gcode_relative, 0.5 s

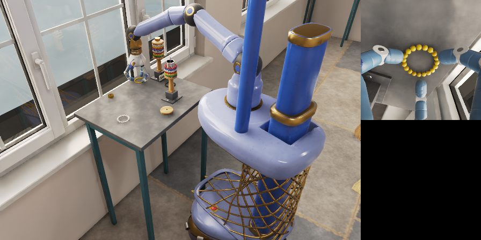R 639 148 813, 0 0 -100, 99 14 0, 53, tips 0 -35 136, 30 17 135, -30 18 136. Base. Camera -609 891 1609, 62 -51 -60, -64 -76 -2

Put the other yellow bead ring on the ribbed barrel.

G91 G1 X0.5 Y-0.8 Z-7.5
